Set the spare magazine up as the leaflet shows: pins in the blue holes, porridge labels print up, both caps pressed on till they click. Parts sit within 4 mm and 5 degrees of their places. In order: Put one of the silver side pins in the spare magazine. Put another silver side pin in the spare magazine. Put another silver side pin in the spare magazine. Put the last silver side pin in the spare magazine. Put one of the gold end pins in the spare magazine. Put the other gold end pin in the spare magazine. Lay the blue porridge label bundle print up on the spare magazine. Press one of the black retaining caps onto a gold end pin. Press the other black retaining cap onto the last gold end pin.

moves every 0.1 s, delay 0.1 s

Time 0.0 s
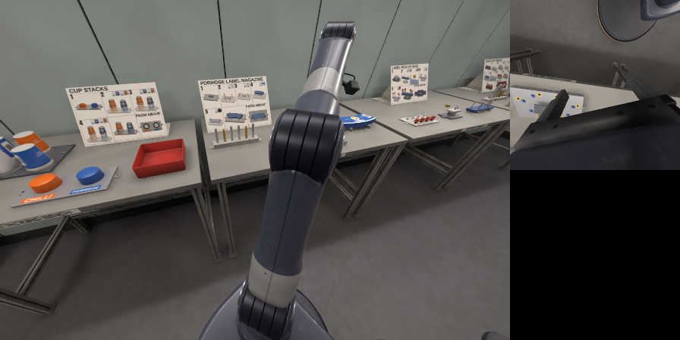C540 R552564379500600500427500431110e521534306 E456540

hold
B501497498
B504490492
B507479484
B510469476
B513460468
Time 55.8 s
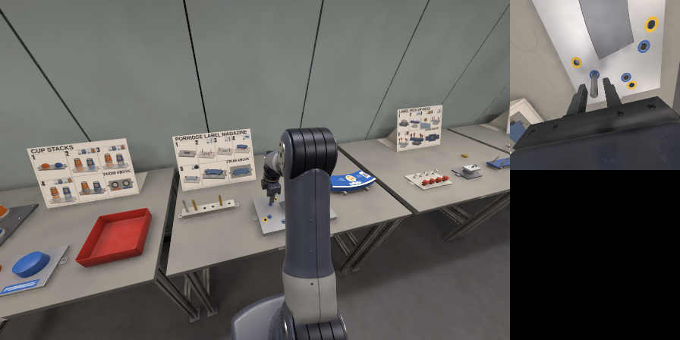C539 R521655387500600500524500403032e527546320 E486539

R501477499
R499473499
R496468499
R483472498
R469479496
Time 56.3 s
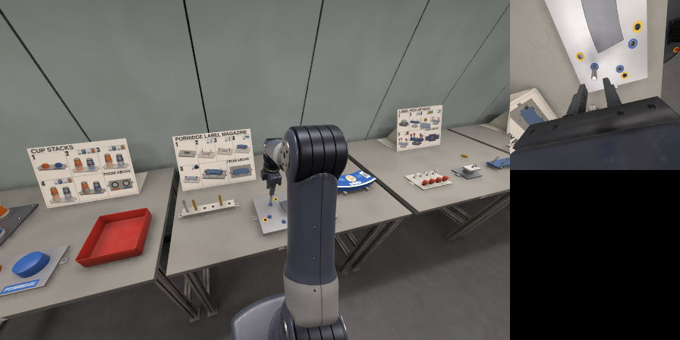C539 R519640387500600501524501403032e527541313 E486539

R459489495
R455497495
R453500495
R453499495
R453499494
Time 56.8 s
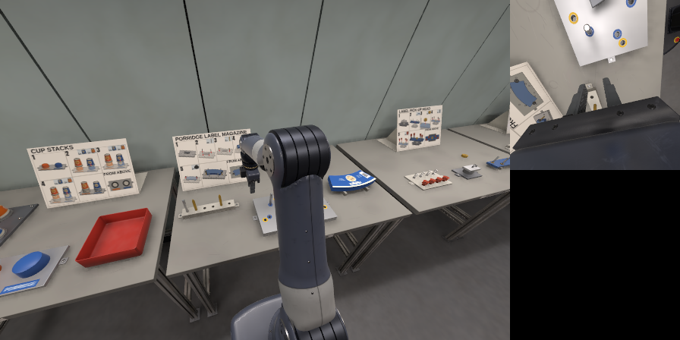C539 R496636385500600500524500403032e519541311 E486539

R453499494
R453499494
R454500494
R453500494
R453500495
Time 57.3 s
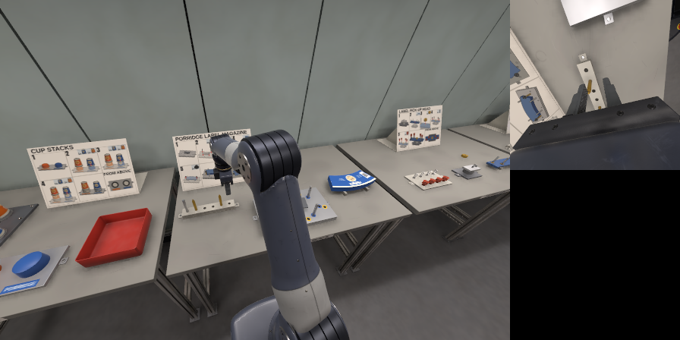C539 R470636382500600500524500403032e508544313 E486539

R454499495
R453498495
R453499495
R455500495
R453499494
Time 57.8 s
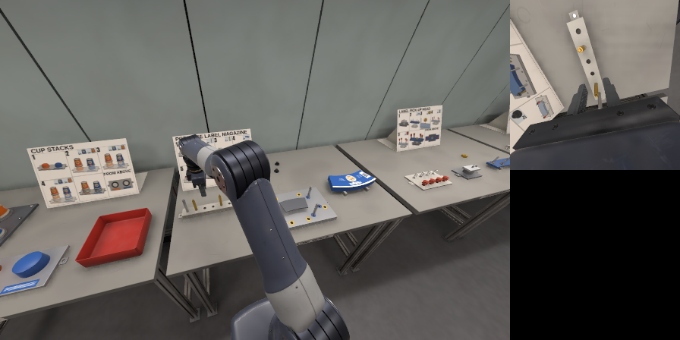C539 R444636380500600500524500403032e495552316 E486539

R455501494
R459510495
R466520496
R481529497
R495532498
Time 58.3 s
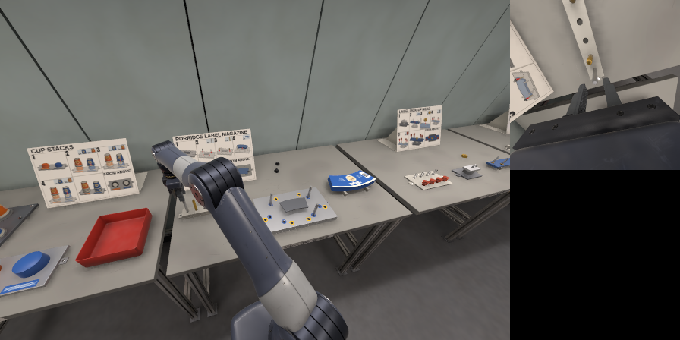C539 R422642378500600500524500403032e481564319 E486539

R500530499
R501524500
R501517500
R502512499
R501505500
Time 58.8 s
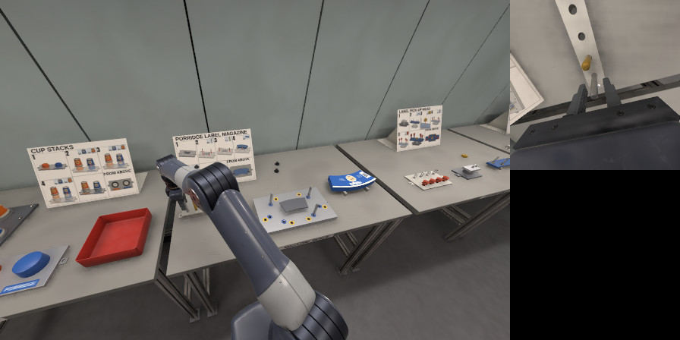C539 R421656378500600500524500403032e478569321 E486539

R501502500
hold
R502500499
hold
hold
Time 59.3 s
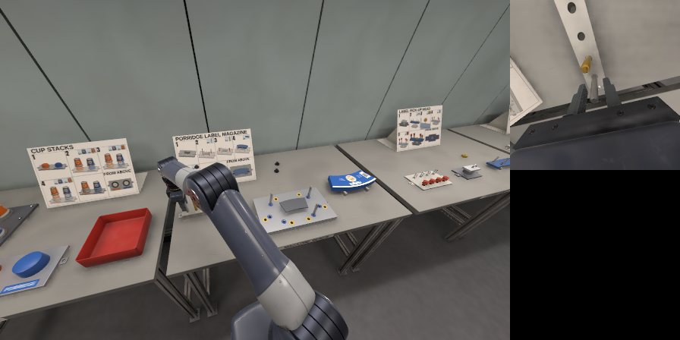C539 R422658378500600500524500403032e478570321 E486539

hold
R501499499500500500468
hold
hold
hold
hold
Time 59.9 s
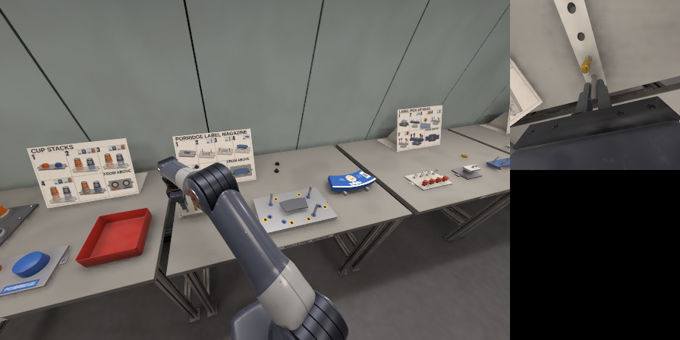C539 R422658378500600500524500403012e478570321 E486539

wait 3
R501497499
R501495499
R501493500
R501491500
R501489500
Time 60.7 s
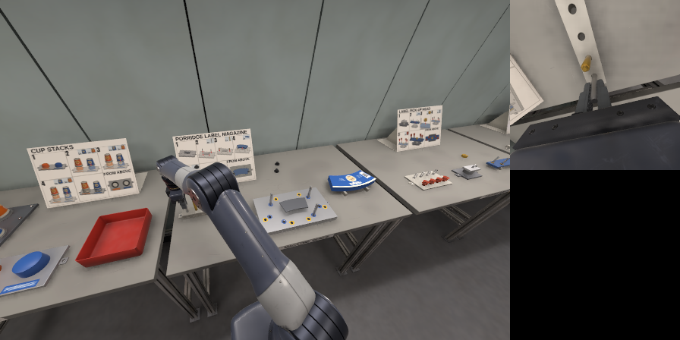C539 R422656378500600500524500403011e478569321 E486539

R501488500
R501488499
R501488499
R501487499
R502485499
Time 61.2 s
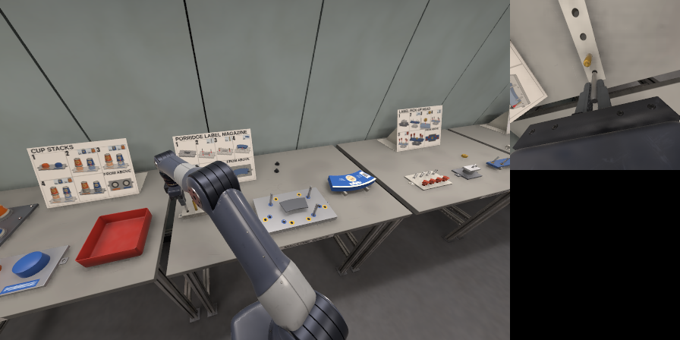C539 R421650378500600500524500403011e479568320 E486539

R503480499
R504476497
R512477490
R522480483
R532487478
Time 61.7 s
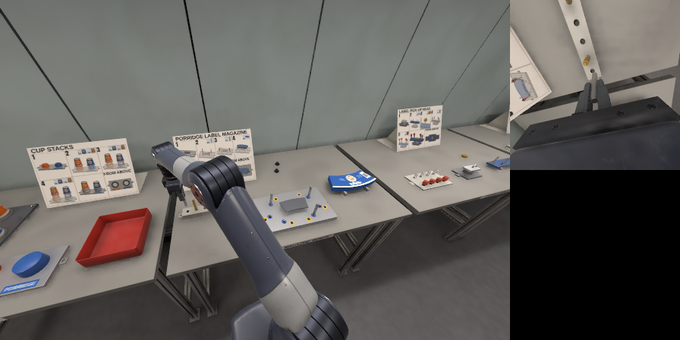C539 R425640375500600500524501403011e482562317 E486539

R539494475
R544498478
R546499485
R547499492
R547499496
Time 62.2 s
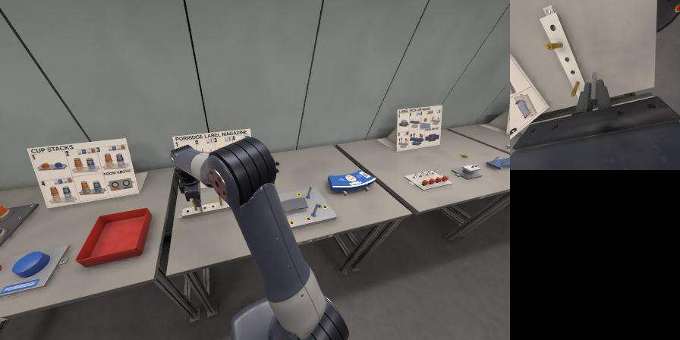C539 R447638365500600500524501403011e497546307 E486539

R548499498
R548499499
R549499499
R548498498
R548498498
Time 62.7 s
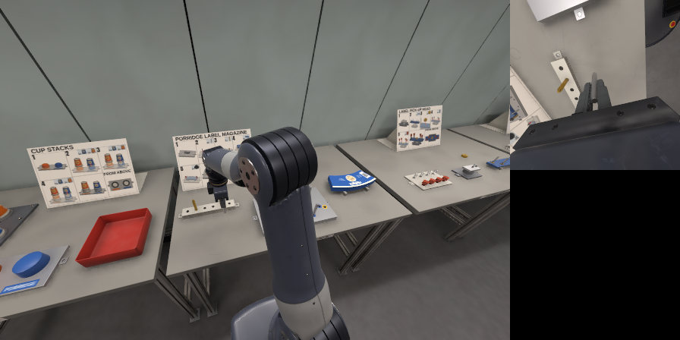C539 R473638364499600500524500403011e510538301 E486539

R548499499
R549499499
R549499500
R548500500
R548500499
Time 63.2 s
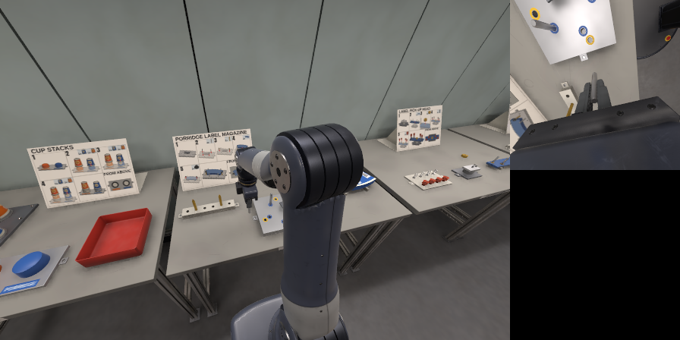C539 R499637364499600500524501403011e521534296 E486539

R548499499
R548499499
R548500500
R546501500
R538510500
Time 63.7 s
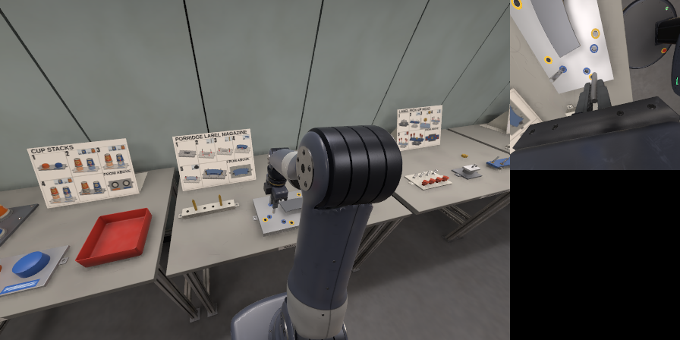C539 R525638363499600500524501403011e529532293 E486539

R528518499
R515522500
R505521500
R500517500
R500511500
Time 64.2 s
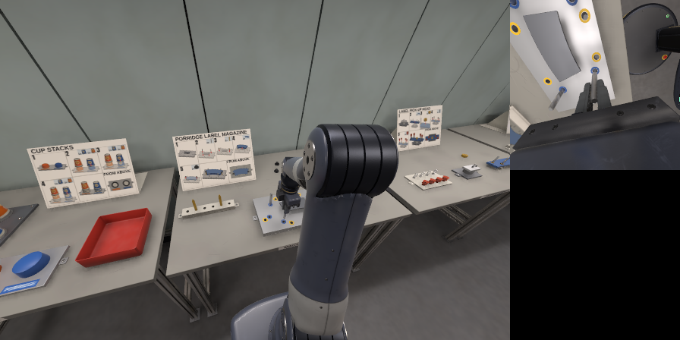C539 R535648363500600500524500403011e533534298 E486539

R500505500
R500502499
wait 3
R501500499
hold
R500501499
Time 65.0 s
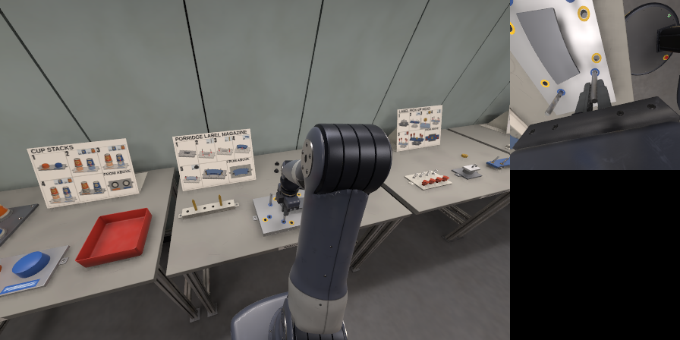C539 R535650363500600500524500403011e533535300 E486539

R500501499
R500501499
R500501499
R500502499
R501503499
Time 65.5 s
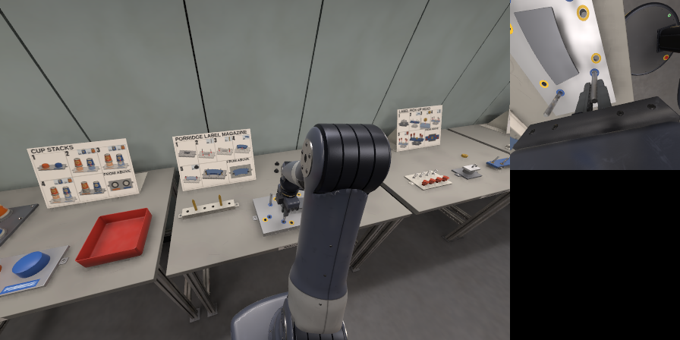C539 R534651363500600500524500403011e533535301 E486539

R501504499
R500504499
R500505499
R500505500
R501505500
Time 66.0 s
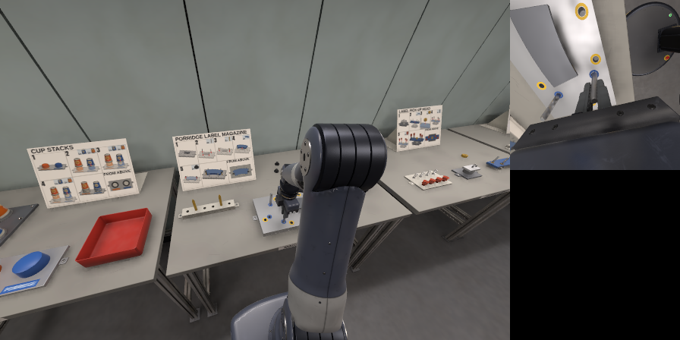C539 R535654363500600501524501403011e533536302 E486539

R501506499
R501506499
R501505499
R501505499
R501505499
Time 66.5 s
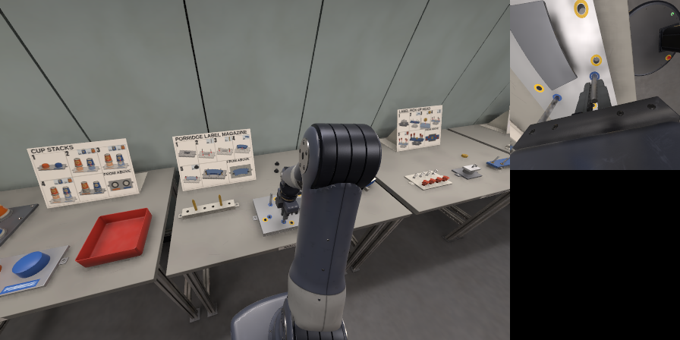C539 R535657363499600501524501403011e533537304 E486539

R501503499
R501502499
hold
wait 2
R501501499500500499521
hold
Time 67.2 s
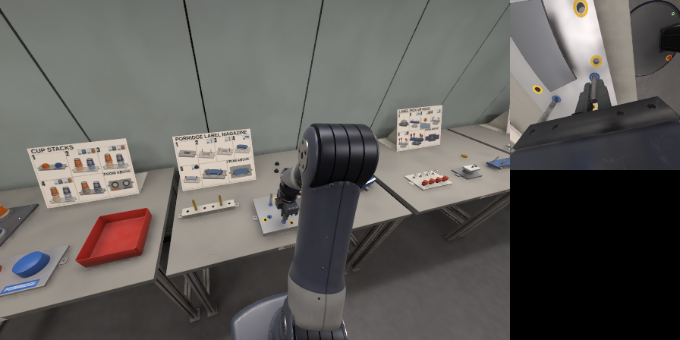C539 R535658363499600501524501403011e533537306 E486539

hold
hold
hold
hold
hold
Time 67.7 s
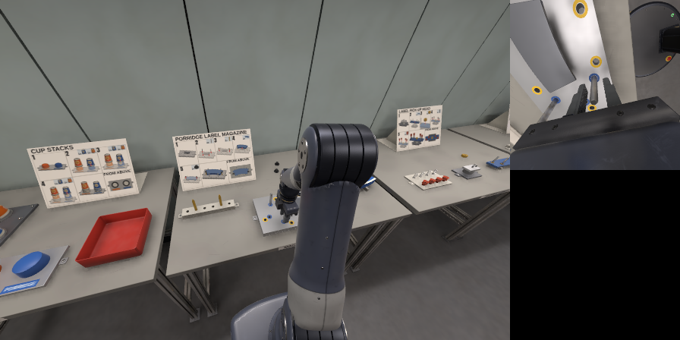C539 R535659363500600501524500403032e533537306 E486539

hold
R500497499
R500494499
R500489499
R501484500
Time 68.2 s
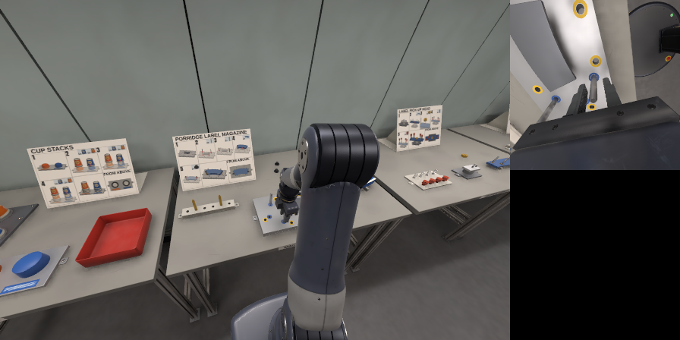C539 R535657363500600501524500403032e533537305 E486539

R501481500
R500479500
R500475500
R498471500
R488471503
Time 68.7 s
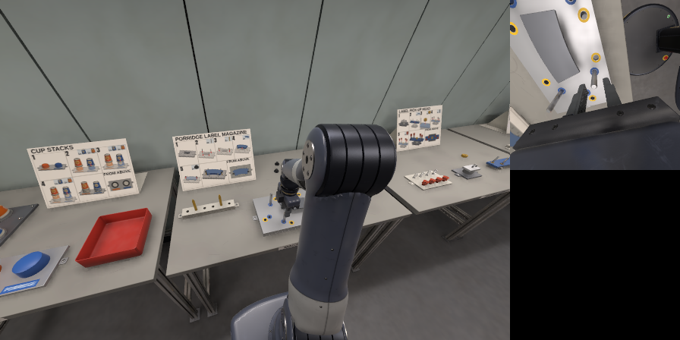C539 R535647363500600501524501403032e533534297 E486539

R477474507
R467485510
R461495513
R458500514
R458500514
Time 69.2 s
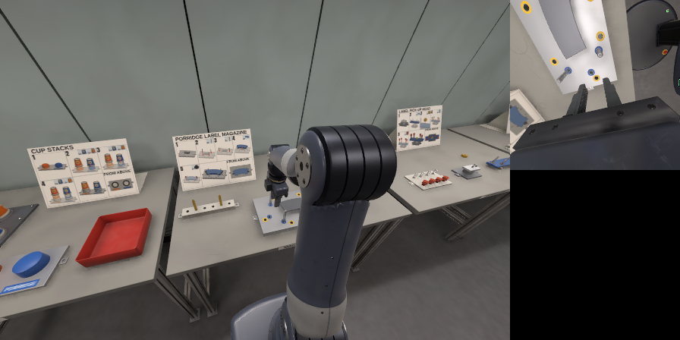C539 R521636367501600501524500403032e528533295 E486539

R458500513500500501500
R457500513
R457500513
R457500513
R458500513
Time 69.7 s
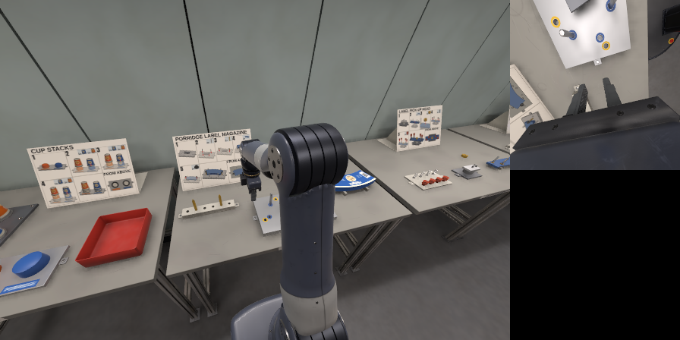C539 R497636375501600500523500403032e520537304 E486539

R457500513
R457499513
R458499513
R458501514
R461505513
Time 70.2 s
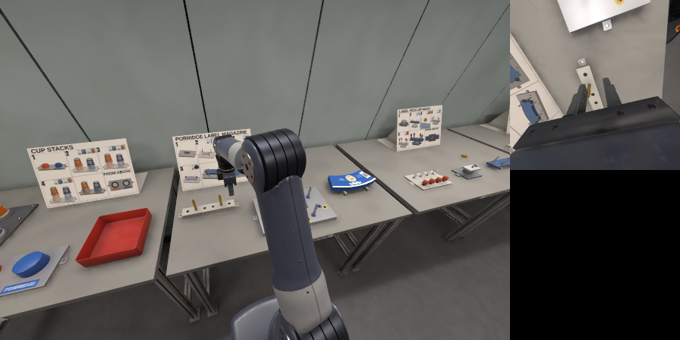C539 R474636382500600500523500403032e509544313 E486539

R472518509
R483531505
R493534502
R499533501
R502527500
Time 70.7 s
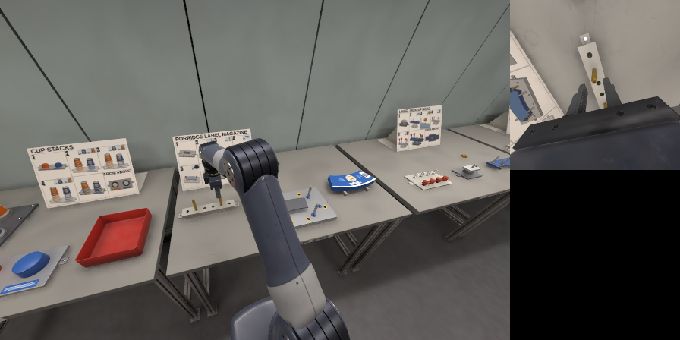C539 R460648387500600500524500403032e500554321 E486539

R502522499
R501515499
R501510499
R501505500
R501502500
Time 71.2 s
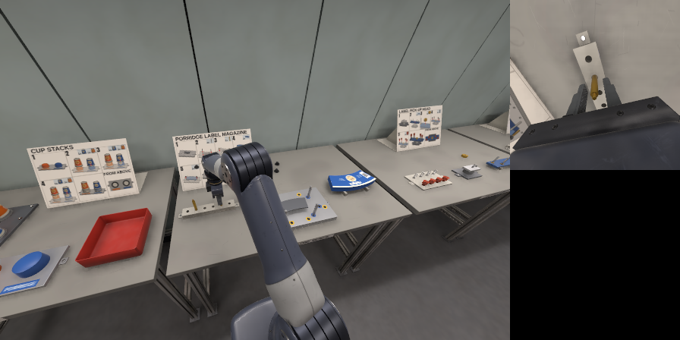C539 R460659387500600500524500403032e498558324 E486539

hold
hold
R501499499
hold
hold
R501499499500500500468
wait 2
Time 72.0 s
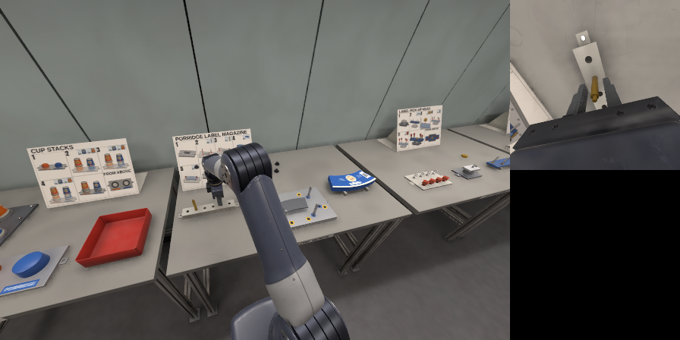C539 R460660387500600500524500403030e497558325 E486539

hold
hold
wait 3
R501498499
R501496499
R501493499
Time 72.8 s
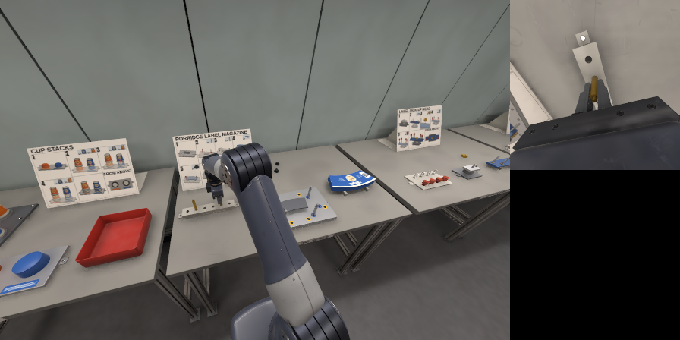C539 R460660387500600500524500403011e498558325 E486539

R501490500
R501489500
R501489499
R501489499
R501488499
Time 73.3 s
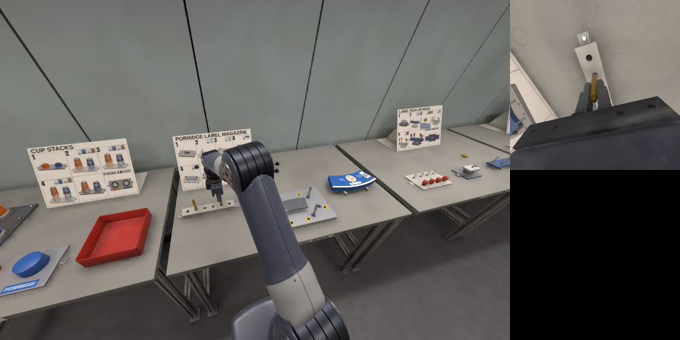C539 R460655387500600500524500403011e498556323 E486539

R501487499
R501485499
R501481499
R502476499
R511474497
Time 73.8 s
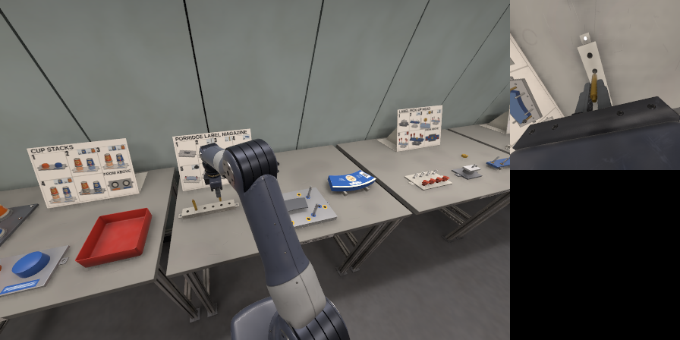C539 R460647387500600500524500403011e500554321 E486539

R522475494
R535484490
R544494488
R546499488
R547498487
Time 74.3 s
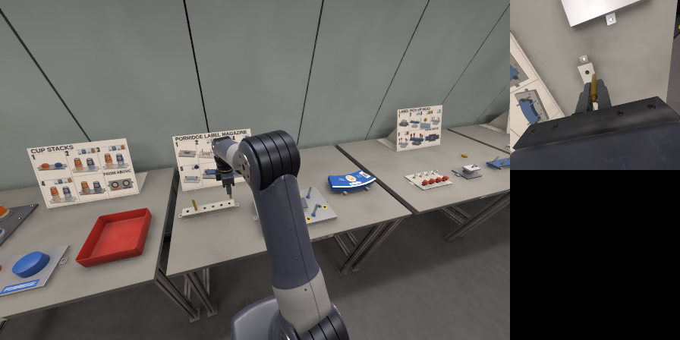C539 R476639383500600500524500403011e508545314 E486539

R546498487
R547499487
R547499488
R547499489
R548499491
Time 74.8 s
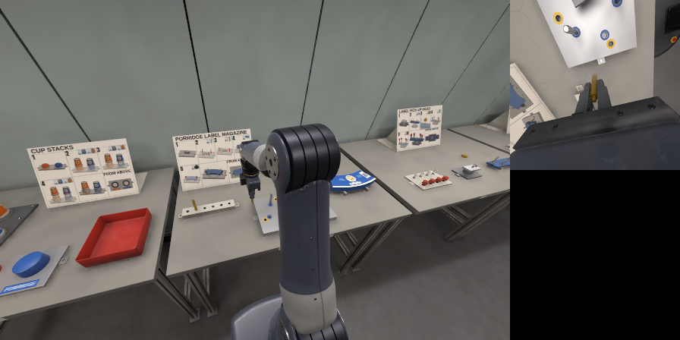C539 R501639376500600500524500403011e520538306 E486539

R549500493
R547500498
R547499502
R548499505
R548499507
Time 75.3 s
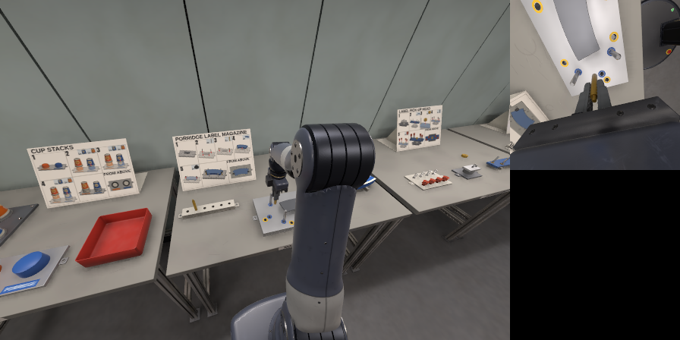C539 R527639375500600500524500403011e529536303 E486539

R548500508
R547500509
R547499509
R546499509
R547499509
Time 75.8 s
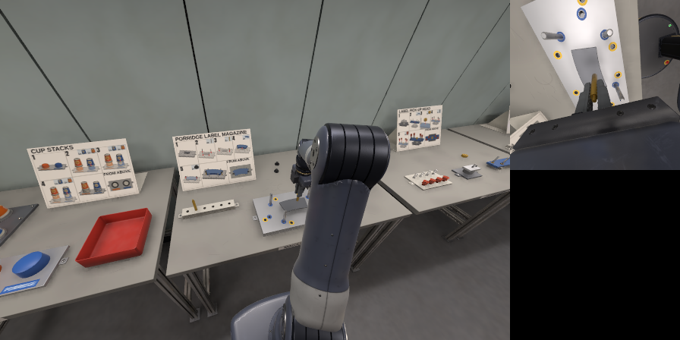C539 R553639380500600500524500403011e538538307 E486539

R547500508
R546501508
R545503509
R534512507
R522521504
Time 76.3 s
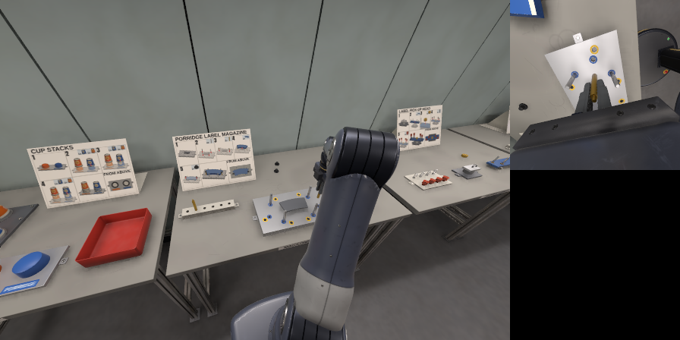C539 R577640384500600500524500403011e549543313 E486539

R511524501
R503522499
R500516499
R499510499
R499505499
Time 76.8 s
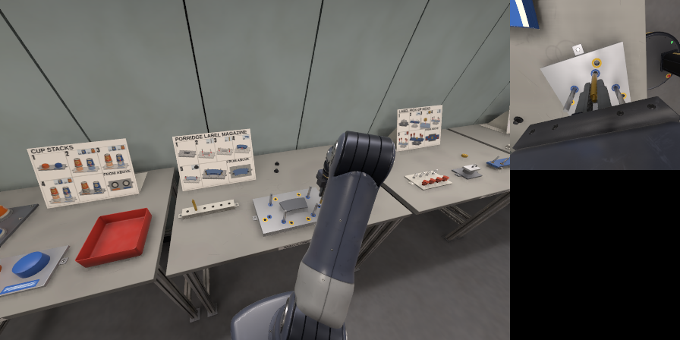C539 R582651385500600500524500403011e553548319 E486539

R499502499
hold
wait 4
R500500499
R500501499
R500502498
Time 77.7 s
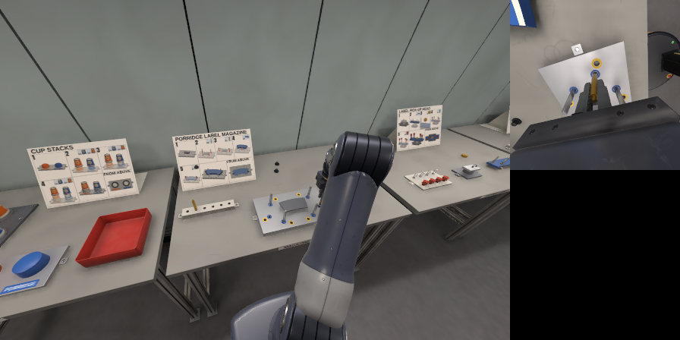C539 R581653385500600500524500403011e554548319 E486539

R499502498
R499502499
R500502499
R500503499
R500504499
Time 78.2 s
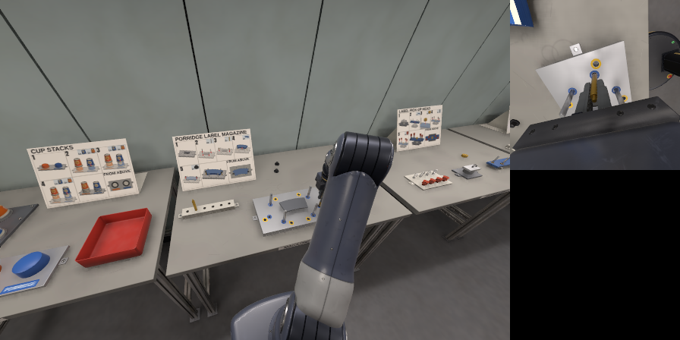C539 R581654385500600500524500403011e554549320 E486539

R500505499
R500506499
R500505499
R500506499
R500505499
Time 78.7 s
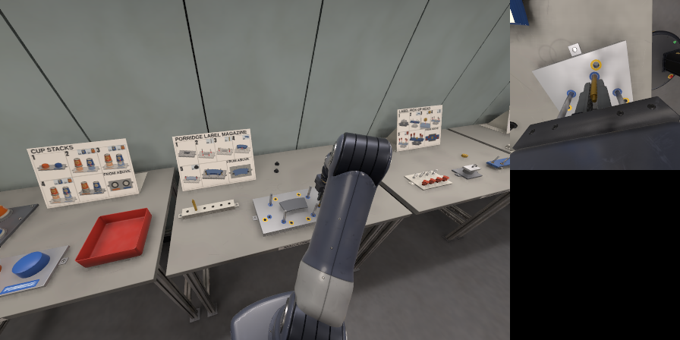C539 R581658385500600500524500403011e554550321 E486539

R501505499
R501505499
R500504499
R500503499
hold
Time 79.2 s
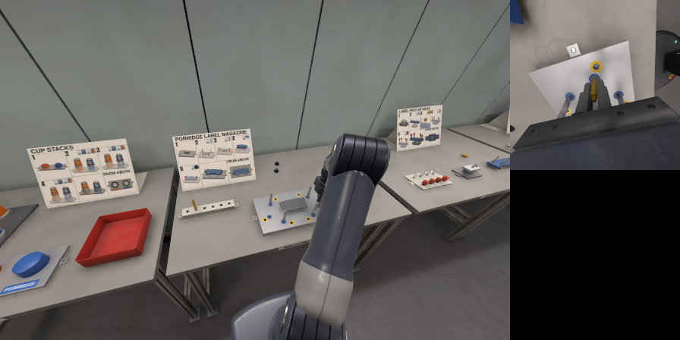C539 R581660385500600500524500403011e555551322 E486539

hold
R501501499
hold
hold
R500501499500500500521
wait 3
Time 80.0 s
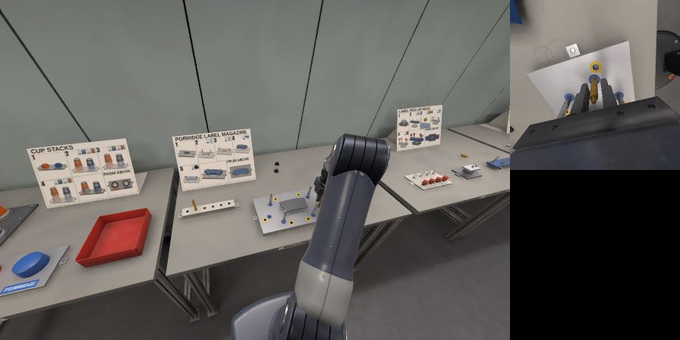C539 R581661385500600500524500403028e555551322 E486539

hold
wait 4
R500497499
R500493499
R500488499
R500484499
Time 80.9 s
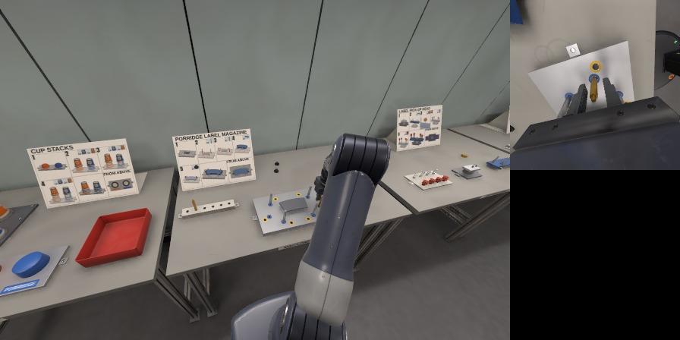C539 R581660384500600500524500403032e555551322 E486539

R500480500
R500478500
R500473500
R498469499
R491467498
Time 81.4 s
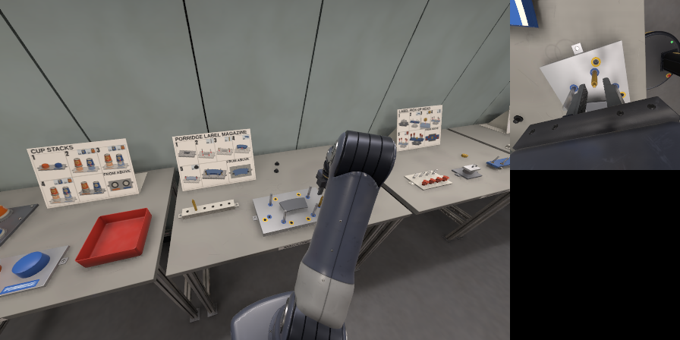C539 R581649385500600500524501403032e553547317 E486539

R481468498
R468479498
R458492498
R454499498
R453500498
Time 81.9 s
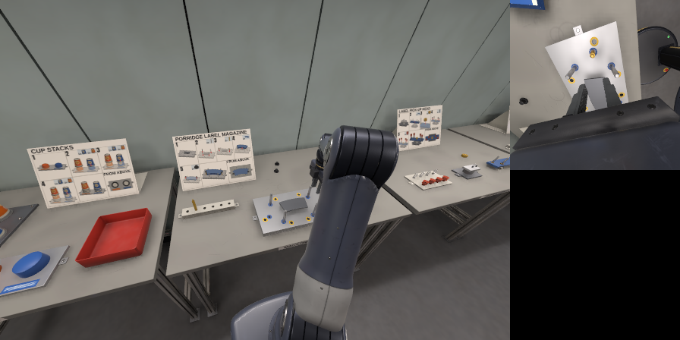C539 R568636384500600500524500403032e545541311 E486539

R453500498
R454500497
R455500497
R454499498
R453499498
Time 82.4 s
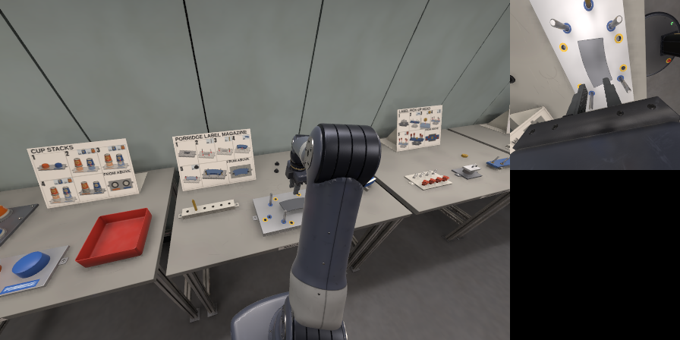C539 R543637383500600500523500403032e536539308 E486539

R454500498
R455499498
R454499498
R454499497
R454499497
